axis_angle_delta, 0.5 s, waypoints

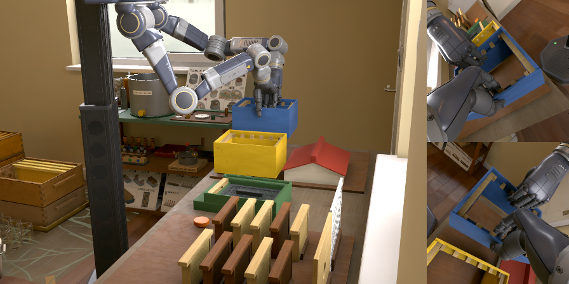R 501 -83 182, -4 -13 -99, 30 94 -14, 13, tips 14 29 124, 21 57 126, 5 57 125, -13 57 122, -27 52 109. L 542 58 185, 4 13 -99, 31 94 13, 12, tips 15 -34 124, 20 -61 125, 5 -61 125, -12 -61 122, -28 -57 109. Base. Camera 387 -1881 605, -3 96 -28, 100 3 -2

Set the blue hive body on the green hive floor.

right position: -0.1 -0.1 4.3; rotation: -0.74 0.43 -0.52 0.4; gripper: 0.0; thumb: 0.3 3.1 -1.2; index: -0.2 -1.9 -0.8; middle: 0.0 -0.9 -0.4; ring: 0.1 -0.5 -0.2; little: 0.0 0.0 0.0
left position: 0.1 0.1 4.3; rotation: 0.69 -0.05 0.73 0.3; gripper: 0.0; thumb: 0.3 -2.8 -1.3; index: 0.0 1.7 -0.7; middle: 0.0 1.0 -0.4; ring: 0.1 0.6 -0.2; little: 0.0 -0.1 0.0
base: 0.0 0.0 0.0
